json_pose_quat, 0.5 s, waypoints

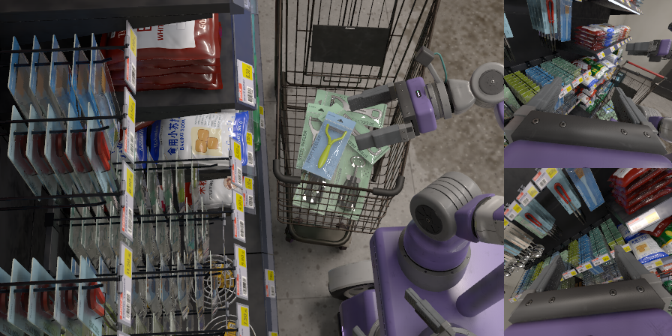R 237 -250 1338, 95 10 -30, -3 -92 -39, 94. L 233 88 1339, 51 -82 -25, -85 -52 -3, 94. Camera 448 274 2379, -2 -39 -92, -100 5 0
{"right": {"position": [0.237, -0.250, 1.338], "rotation": [0.152, -0.797, 0.126, -0.571], "gripper": 0.094}, "left": {"position": [0.233, 0.088, 1.339], "rotation": [0.288, 0.687, -0.394, 0.538], "gripper": 0.094}}

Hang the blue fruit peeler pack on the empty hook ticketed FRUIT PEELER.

{"right": {"position": [0.237, -0.250, 1.314]}, "left": {"position": [0.233, 0.088, 1.316]}}
